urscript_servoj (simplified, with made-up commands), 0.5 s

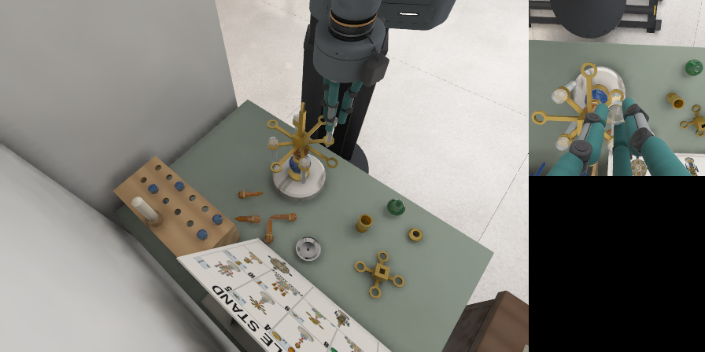R joints -51 83 20 136 -7 28 -55, 377 -13 236, 0 0 -100, -27 96 0, 21. Torso joints 876. Base. Camera 792 -33 706, -48 -17 -86, -21 97 -7
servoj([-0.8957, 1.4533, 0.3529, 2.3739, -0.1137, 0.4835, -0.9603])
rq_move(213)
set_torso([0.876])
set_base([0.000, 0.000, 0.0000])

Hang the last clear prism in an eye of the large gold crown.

servoj([-0.9687, 1.5277, 0.4640, 2.3514, -0.0904, 0.3759, -0.9301])
rq_move(222)
set_torso([0.878])
set_base([0.000, 0.000, 0.0003])
